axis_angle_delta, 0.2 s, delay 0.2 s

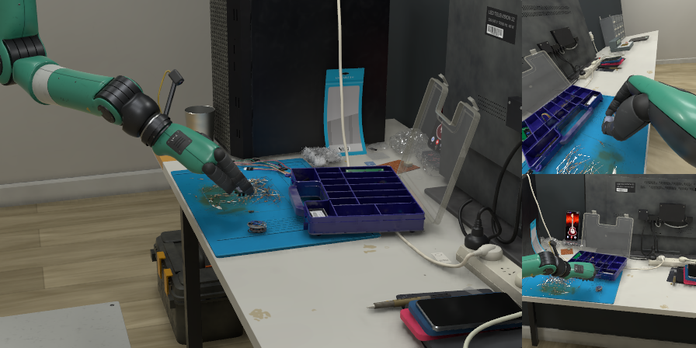R 433 -388 76, 70 11 -71, 15 -99 0, 5, tips 21 39 153, 24 75 155, 9 55 79. Camera 76 -1831 633, 25 91 -34, 96 -27 -1

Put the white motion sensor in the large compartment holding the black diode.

position: 6.1 -3.3 0.8; rotation: -0.14 0.54 0.83 16.3; gripper: 0.0; thumb: 0.0 0.9 -0.2; index: 0.1 -1.0 -0.3; middle: 0.0 0.0 0.0
